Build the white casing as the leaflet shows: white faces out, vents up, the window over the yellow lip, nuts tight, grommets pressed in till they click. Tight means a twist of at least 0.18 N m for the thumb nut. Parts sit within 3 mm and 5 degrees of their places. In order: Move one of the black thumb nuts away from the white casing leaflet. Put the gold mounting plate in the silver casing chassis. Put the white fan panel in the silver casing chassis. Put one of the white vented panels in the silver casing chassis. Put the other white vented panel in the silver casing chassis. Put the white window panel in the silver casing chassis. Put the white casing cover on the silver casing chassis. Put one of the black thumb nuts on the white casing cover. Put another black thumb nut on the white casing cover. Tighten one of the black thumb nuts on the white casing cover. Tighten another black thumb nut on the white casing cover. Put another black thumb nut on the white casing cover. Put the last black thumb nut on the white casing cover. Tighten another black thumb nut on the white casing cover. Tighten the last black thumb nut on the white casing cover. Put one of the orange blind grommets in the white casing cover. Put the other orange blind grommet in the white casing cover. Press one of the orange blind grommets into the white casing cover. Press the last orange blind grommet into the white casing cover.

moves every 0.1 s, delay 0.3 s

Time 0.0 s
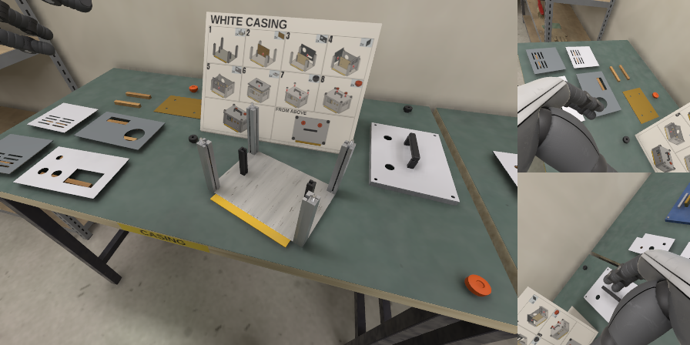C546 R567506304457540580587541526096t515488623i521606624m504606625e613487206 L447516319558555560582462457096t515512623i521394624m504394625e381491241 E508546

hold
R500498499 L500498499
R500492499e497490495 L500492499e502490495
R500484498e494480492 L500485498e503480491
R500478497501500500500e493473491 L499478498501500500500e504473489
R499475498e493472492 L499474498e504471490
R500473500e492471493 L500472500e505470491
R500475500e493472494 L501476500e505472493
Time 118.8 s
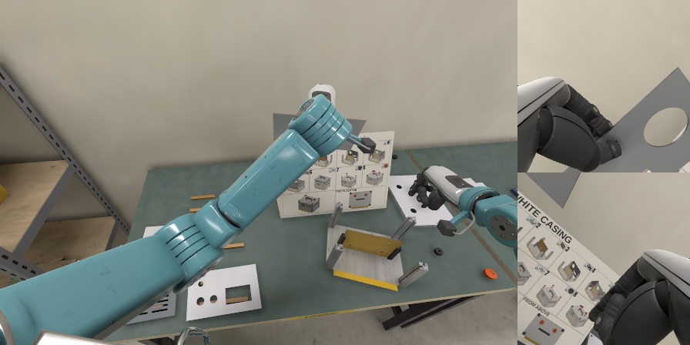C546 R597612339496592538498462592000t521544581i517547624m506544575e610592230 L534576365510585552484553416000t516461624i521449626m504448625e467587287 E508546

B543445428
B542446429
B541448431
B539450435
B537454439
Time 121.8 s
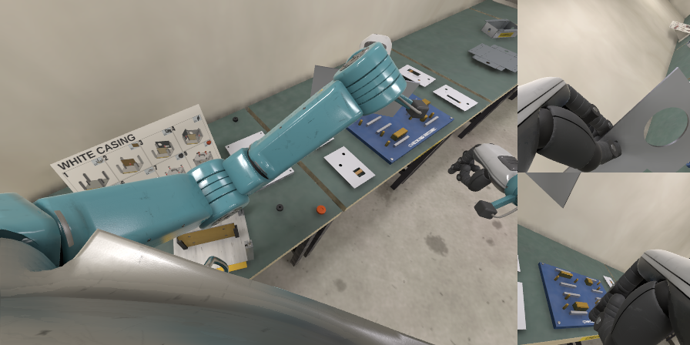C558 R616609322503592538516462591000t521544581i517547624m506544575e611588210 L560572359519585549468553421000t516461624i521449626m504448625e483583297 E519558

hold
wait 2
L493503499500505501500e487504508
L485506497500510501500e472508516
L477509496501514502500e459510522
L474511495501517503500e452508524
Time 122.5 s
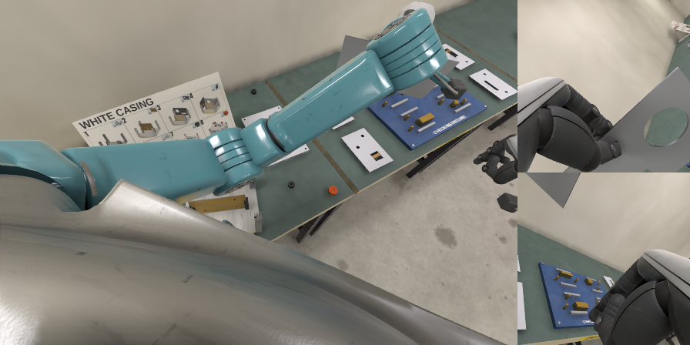C562 R622608315506592538522462590000t521544581i517547624m506544575e609587204 L568571356523585547463553423000t516461624i521449626m504448625e488582299 E523562

L473512494500519503500e446502526
L473512494500520503500e443495526
L472512494500520503500e445494520
L472512494500519503500
L472511494500519503500
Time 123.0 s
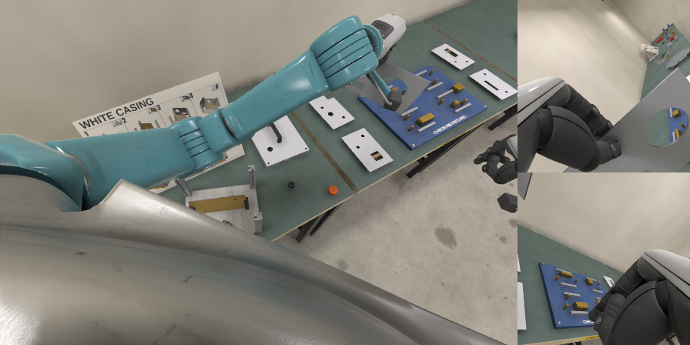C562 R622607315506592538522462590000t521544581i517547624m506544575e609587204 L557576353531585542443552436000t516461624i521449626m504448625e467586310 E523562

L473511495500520503500
L473512495500520503500
L472512495500519503500
L472511495500519503500
L473511495500519503500
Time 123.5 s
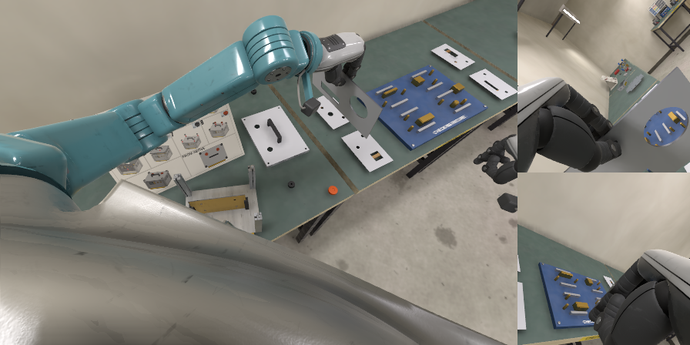C562 R622608315506592538522462590000t521544581i517547624m506544575e609587204 L543582350539587530422548461000t516461624i521449626m504448625e440583317 E523562

L473512496500519503500
L473511496500519503500
L473511496500519503500
L473511495500520503500
L473511496501520503500
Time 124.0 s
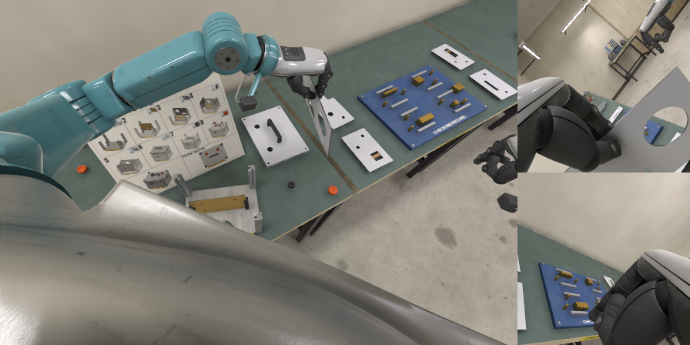C562 R622608315506592538522462590000t521544581i517547624m506544575e609587204 L529589346542589517410544491000t516461624i521449626m504448625e420573318 E523562

L474511496501519503500
L474512495500519503500
L474512495500519503500e497497500
L474511495500519503500
L474511495501519503500
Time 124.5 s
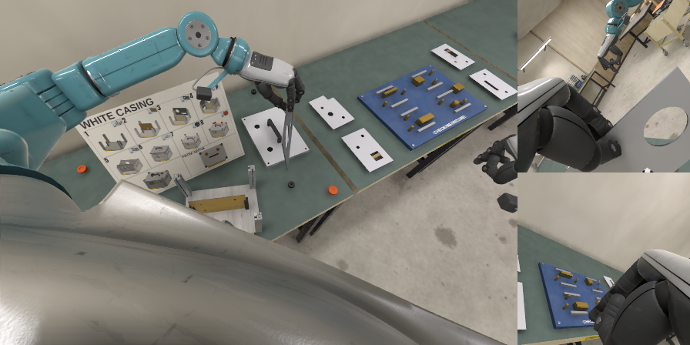C562 R622608315506592538522462590000t521544581i517547624m506544575e609587204 L515595343540591504411539523000t516461624i521449626m504448625e412569317 E523562

L474512494501520504500
L474512494500520504500
L475512495500519504500
L475512495500519504500
L474512494501519504500
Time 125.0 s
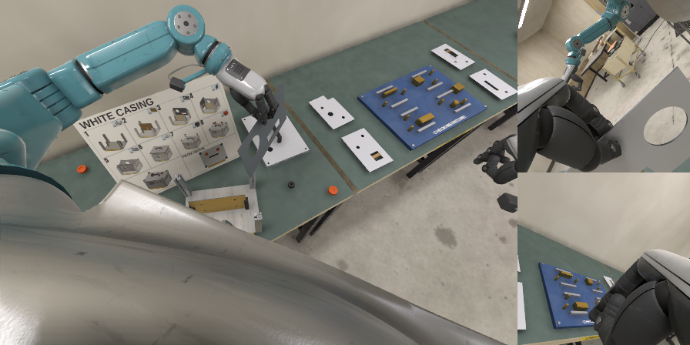C562 R622608315506592538522462590000t521544581i517547624m506544575e609587204 L501601339535593491422534553000t516461624i521449626m504448625e411568317 E523562

L474511494501519503500
L475512494500519503500
L475512494500519504500
L475512494501519504500
L475511494501519504500
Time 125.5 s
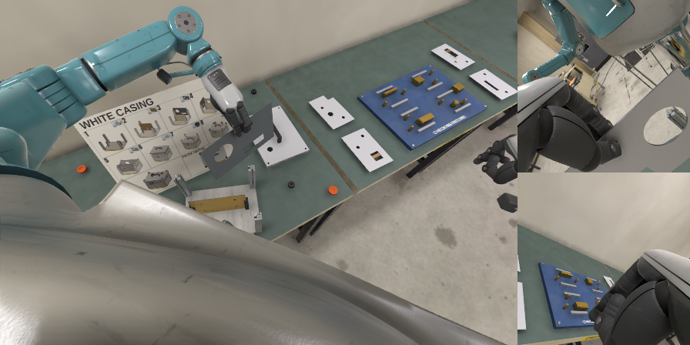C562 R622608315506592538522462590000t521544581i517547624m506544575e609587204 L487607336525595482443529577000t516461624i521449626m504448625e413568318 E523562

L476511494500518503500e503496504
L478510495500517503500e501494504
L483508496501513503500e500494503
L488505497501509502500e500495503
L494502498500505501500
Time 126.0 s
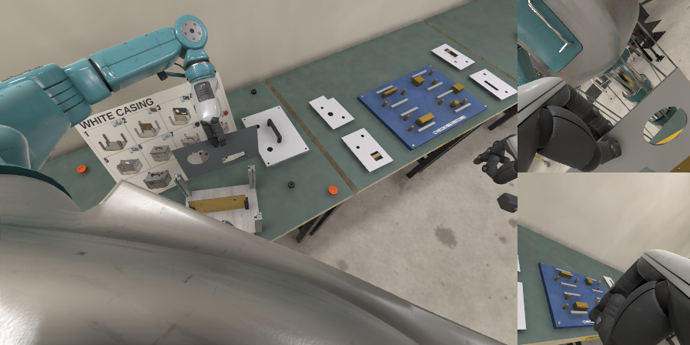C562 R622608315506592538522462590000t521544581i517547624m506544575e609587204 L473614333512596476471526592000t516461624i521449626m504448625e415567320 E523562

hold
hold
hold
L500503500503501500500
L500505499505503500500
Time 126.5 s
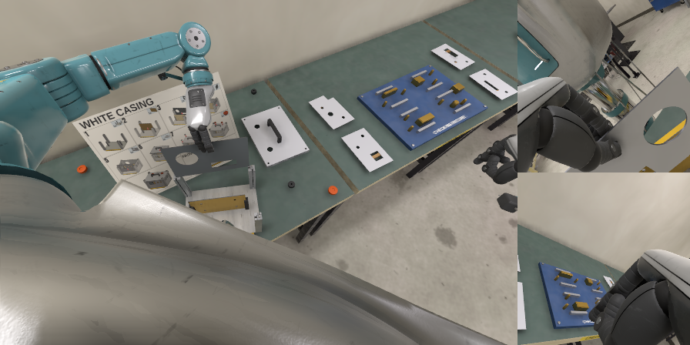C562 R622608315506592538522462590000t521544581i517547624m506544575e609587204 L467616331506597475484525595000t516461624i521449626m504448625e415565321 E523562

L500506499505503500500
L501505499504503500500
hold
hold
hold
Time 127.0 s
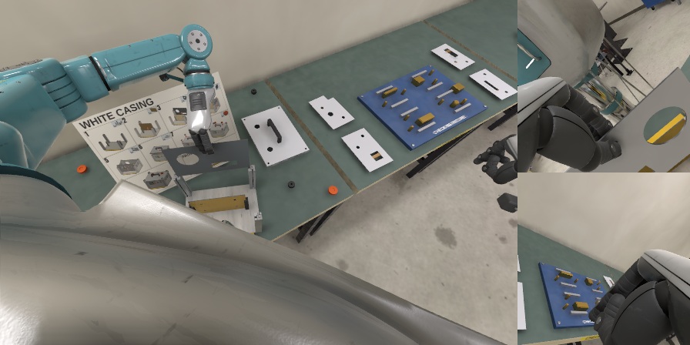C562 R622608315506592538522462590000t521544581i517547624m506544575e609587204 L467618331505598480487520597000t516461624i521449626m504448625e414565320 E523562

L499500500502500500500
L499500499504500501500
hold
hold
hold
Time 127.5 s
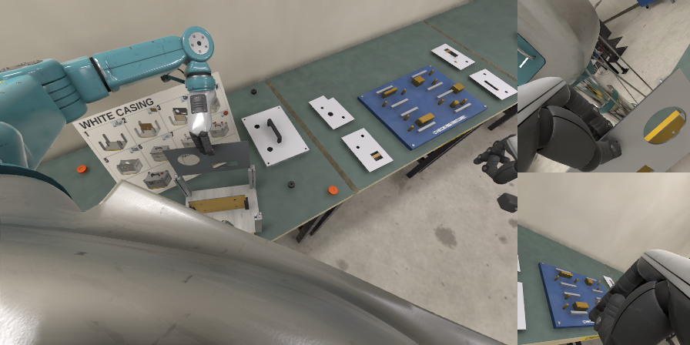C562 R622608315506592538522462590000t521544581i517547624m506544575e609587204 L467619331505598483489517598000t516461624i521449626m504448625e414565320 E523562

L500503501
L500506501499500499500
L500506500
L500505500
L500506500
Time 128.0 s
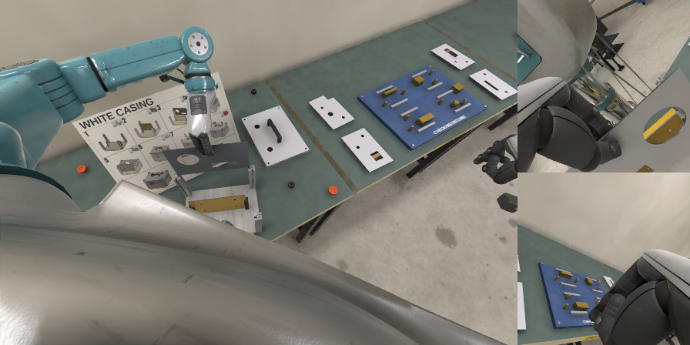C562 R622608315506592538522462590000t521544581i517547624m506544575e609587204 L467620331504599485489515598000t516461624i521449626m504448625e413565320 E523562

L500506500
hold
hold
hold
L500510499
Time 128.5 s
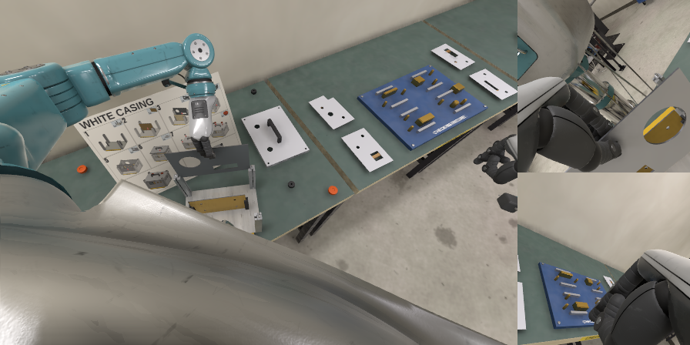C562 R622608315506592538522462590000t521544581i517547624m506544575e609587204 L467623331505599485489516598000t516461624i521449626m504448625e414567320 E523562

L500522499
L501529500
L500529500501500501500
L500530500
L500530500
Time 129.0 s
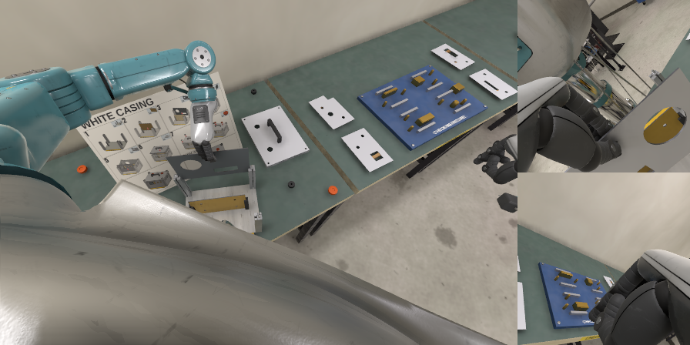C562 R622608315506592538522462590000t521544581i517547624m506544575e609587204 L467628331505599484489516598000t516461624i521449626m504448625e415568319 E523562

L500529499
L500527500
L500522500
L501516500
L500512500
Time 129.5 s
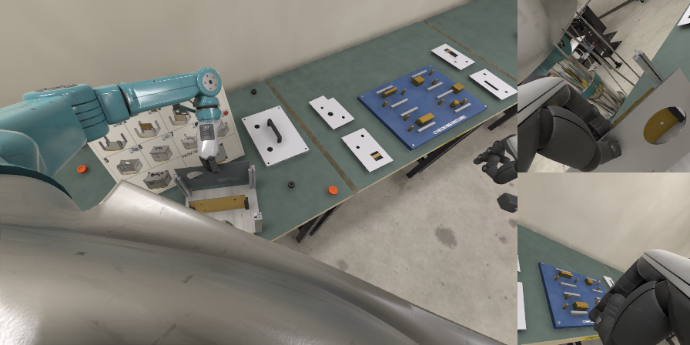C562 R622608315506592538522462590000t521544581i517547624m506544575e609587204 L467644331504599485489516598000t516461624i521449626m504448625e420575318 E523562

L500510500
L500506500
hold
hold
Lt500491497i499508497m501503499
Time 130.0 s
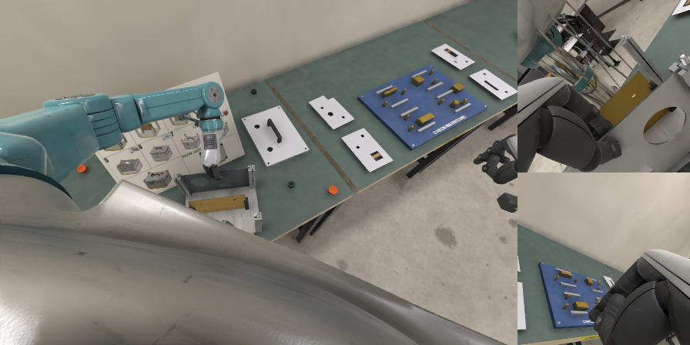C562 R622608315506592538522462590000t521544581i517547624m506544575e609587204 L467652331504599485489515598000t516461624i521449626m504448625e425578317 E523562

Lt500497499i500503499m500501500
Lt500501500i500499500m500499500
Lt500501500i500499500
Lt500502500i500498500m500498500
Lt500502500i500498500m500497500
Lt500506500i500493500m500493500
Lt500507500i500490500m500491500
Lt500505500
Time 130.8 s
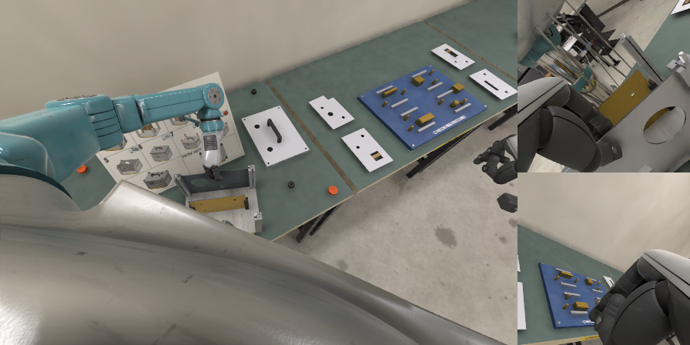C562 R622608315506592538522462590000t521544581i517547624m506544575e609587204 L467653331504599485489515598001t515463624i522446626m504446625e425578317 E523562

hold
hold
hold
hold
hold
L500487500t500506500i500495499m500494500e492492503
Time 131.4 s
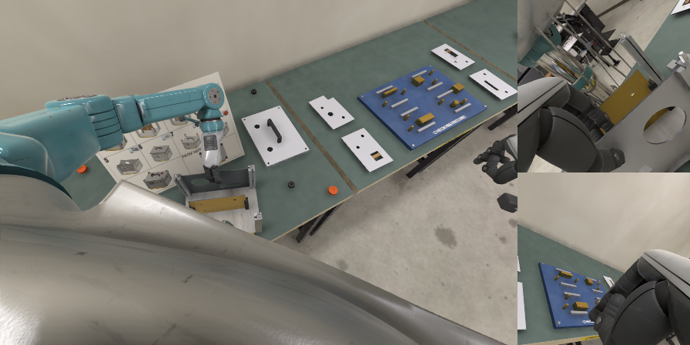C562 R622608315506592538522462590000t521544581i517547624m506544575e609587204 L467653331504599485489515598018t515470624i522436626m504437625e425578317 E523562

L500472500e485486504
R500498500 L499458500e480482504
R500496500 L500450500500499500500e480481504
R500490502 L503447500499497499500t500502500i500498500m500498500e482481504
R499485504 L507451499498494497500
R498486509 L514465499497489495500
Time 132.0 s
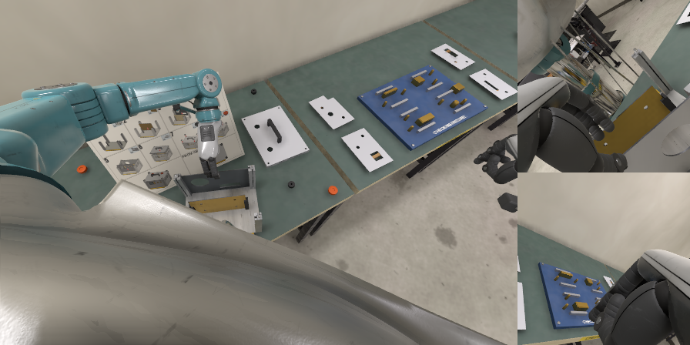C562 R622607315506592538522462590000t521544581i517547624m506544575e609587204 L467640331504599486489514598029t515475624i522432625m504431625e420573318 E523562

R497491512 L520479499495485493500
R497495513 L523489498495483492500
R497496513 L524493498495483492500
R498497513 L524494498496482492500
R497498513 L524496497496482492500
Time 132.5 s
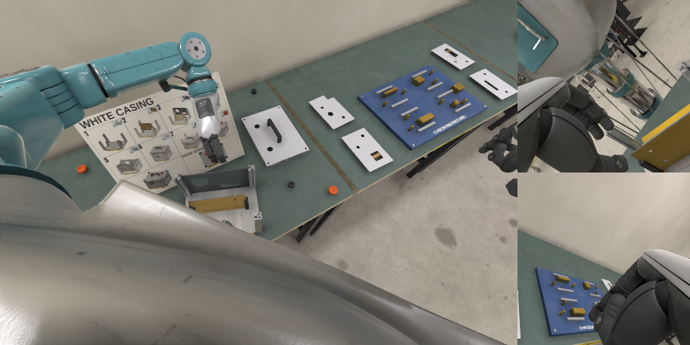C562 R621601319506592538522462590000t521544581i517547624m506544575e611586209 L475620330514598483473520594032t515477624i522430625m504429625e412567319 E523562

R497498514 L523496497496482492500
R497498514 L523496497496483492500
R497498513 L523496498496483492500
R497498513 L523497497496482491500
R497497513 L523496497496482491500e492505490
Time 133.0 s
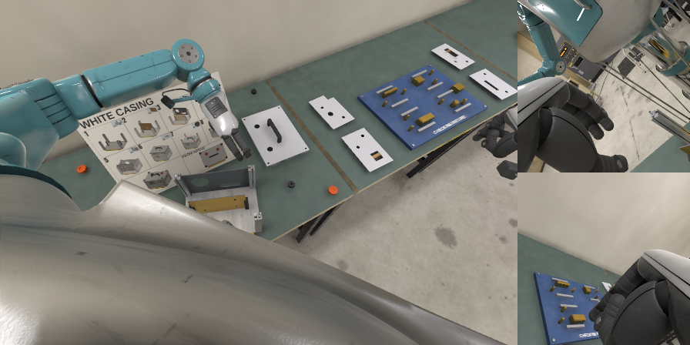C562 R619600326506592538522462590000t521544581i517547624m506544575e610587217 L488618329533593484448532579032t515477624i522430625m504429625e409570315 E523562

R497498513 L523496496496483492500e492505490
R497498514 L524496497496483492500e494507489
R497498514 L524497497496482492500e495509488
R497497513 L524497496496482492500e496509488
R497498513 L523497496496482491500
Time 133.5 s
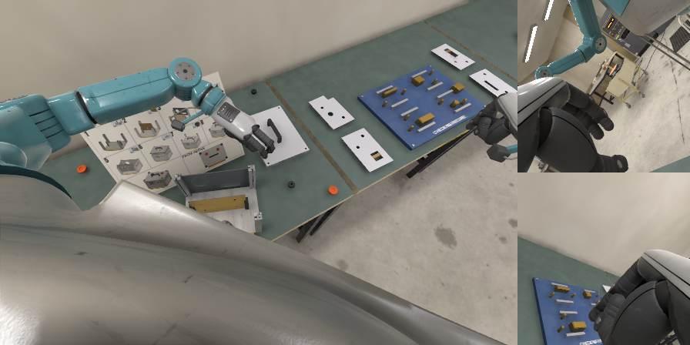C562 R618599333506593538522462590000t521544581i517547624m506544575e608587224 L501615327550586490432546557032t515477624i522430625m504429625e405573310 E523562

R497498513 L523496496496483491500
R497498513 L524496496496483492500
R497498513 L524496496497482492500
R497498513 L524497495497482492500
R497498513 L525497495496483492500
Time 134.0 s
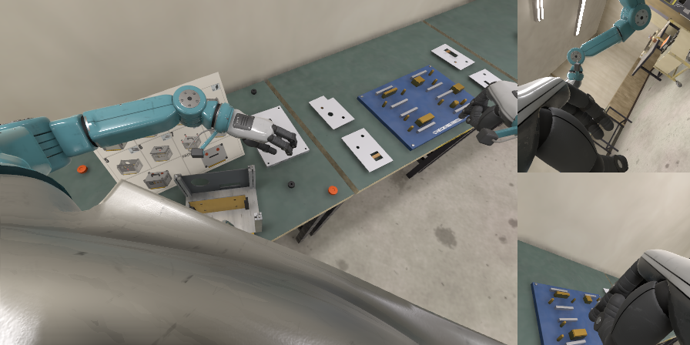C562 R616598340506593538522462590000t521544581i517547624m506544575e607587231 L514613326564577502426560529032t515477624i522430625m504429625e404579304 E523562

R497498514 L525496496496483492500
R498498514 L525495496496482492500
R497498513 L525495497496482492500e517498516
R497498513 L523496497497483492500e521509506
R497498512 L522498496497484493500e522517498
